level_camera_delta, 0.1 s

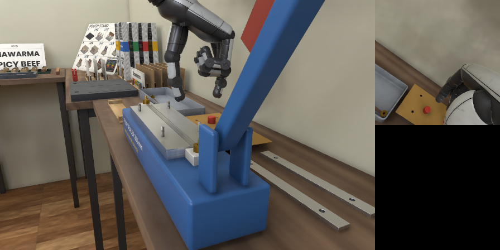R 24 113 591, 0 100 0, 93 1 37, 41, tips 22 24 177, 22 110 178, 8 62 105, -14 57 93, -30 56 85. Base. Camera 205, 0 31 95, 100 0 0

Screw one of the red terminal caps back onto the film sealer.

R507513503500500500487t500509500i500488500m500500500r500500500l500500500 B500500500
